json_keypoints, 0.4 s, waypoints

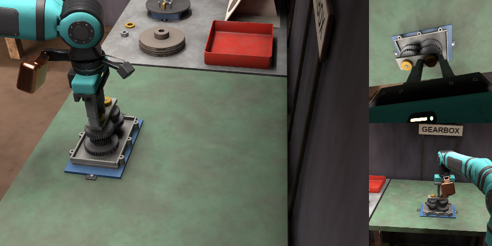R 569 -175 952, 0 1 -100, -56 -83 -1, 40. Camera 379 -986 1563, 35 70 -62, 89 -46 -1
{"arm": {"points": [568.7, -176.0, 1072.4, 585.8, -150.4, 952.6, 552.1, -200.4, 952.3]}}

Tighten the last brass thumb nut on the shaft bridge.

{"arm": {"points": [568.2, -176.0, 1072.3, 574.0, -167.0, 952.4, 562.7, -183.8, 952.3]}}
